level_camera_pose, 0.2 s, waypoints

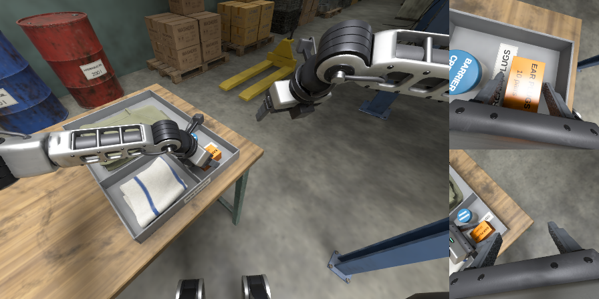R 135 267 359, -13 85 50, 97 0 25, 85. L -58 447 357, 36 85 38, 73 0 -69, 73. Base. Head -3 49. Camera 472, 0 75 66, 100 0 0
R534567340487585550597500525085 L486612339536585538573500431073 B500500500 E500500

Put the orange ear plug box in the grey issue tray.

L485607339536585538573500431073
